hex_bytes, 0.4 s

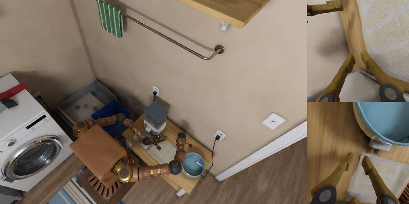R 320 1495 540, 14 98 -10, -65 2 -76, 24. L 180 1498 632, 79 51 35, -36 83 -42, 18. Camera 1998, 4 82 57, 100 -5 0

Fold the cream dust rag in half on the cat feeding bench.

8DA8E15508A580C8169C886E6F74FF6738347489C1
